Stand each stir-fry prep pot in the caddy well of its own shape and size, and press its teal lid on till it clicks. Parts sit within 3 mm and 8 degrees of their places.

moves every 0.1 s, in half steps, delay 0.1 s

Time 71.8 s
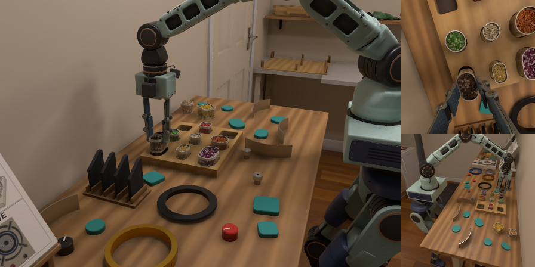C524 R471605477500600500594501465038e549497458

R501510504500500498500
R501510504
R500510502
R500510500
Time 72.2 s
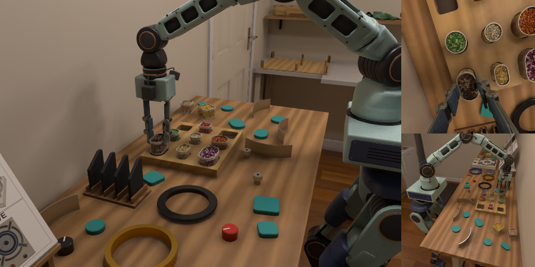C524 R471607478501600500594500465038e548499458

R500510498
R500510498
R502510498
R500510498
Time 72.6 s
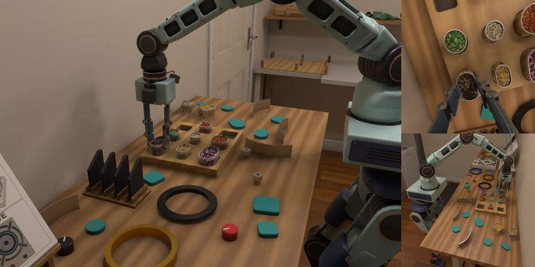C524 R471609478501600500594500465038e547500458

R500510498
R500510500
R500506500
hold
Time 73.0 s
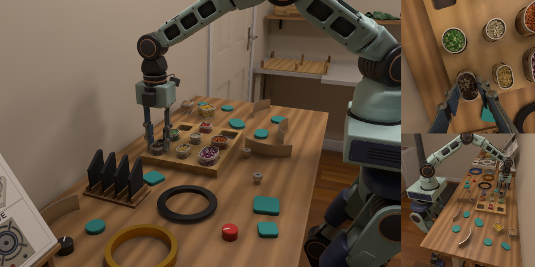C524 R471611478500600500594500465038e547501458

hold
R500504500500500500531
hold
hold
hold
